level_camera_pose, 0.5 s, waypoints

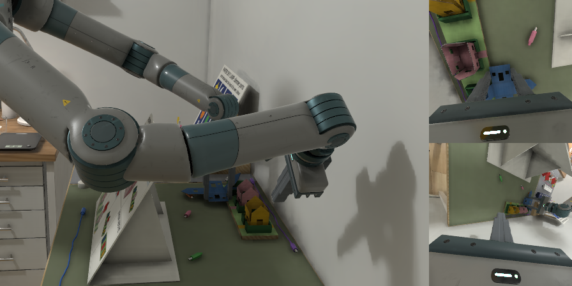R 147 391 949, -15 76 64, -17 -65 74, 0. L 39 584 1401, 0 100 0, -99 0 -13, 57. Base. Camera 1412, 1 29 96, 100 -5 0
R537598487485576564483435574000 L510646600500600500401500487057 B500500500

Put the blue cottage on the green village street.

R537598487485576564482435574000 L512646601501600500401501487054
